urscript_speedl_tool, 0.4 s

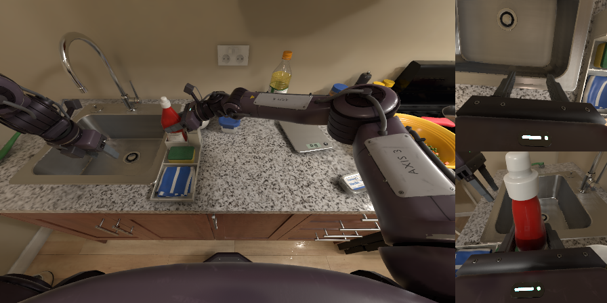R -214 377 445, -91 42 0, 0 0 100, 49. L -408 395 313, 0 97 26, 100 0 0, 60. Base. Head 0 50. Camera 496, 0 77 64, 100 0 0

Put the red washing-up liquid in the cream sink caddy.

speedl(in_tool([-0.007, -0.001, 0.005, 0.00, 0.01, -0.01]), a=5) # right
rq_move(66) # right
speedl(in_tool([0.000, 0.000, 0.000, 0.00, 0.00, 0.00]), a=5) # left
rq_move(115) # left
set_base([0.000, 0.000, 0.000])
set_head([0.00, 0.00])
